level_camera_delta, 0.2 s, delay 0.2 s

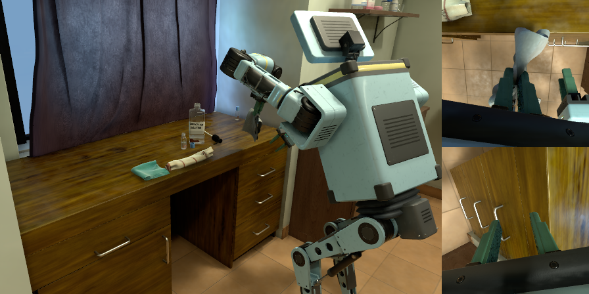R 297 608 1638, -52 74 42, -58 -67 46, 40. L 184 427 1583, -26 96 8, 81 17 56, 8. Base. Camera 1399, 1 36 93, 100 -4 0

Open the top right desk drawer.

R500500500 L500500500500500500498 B506454475
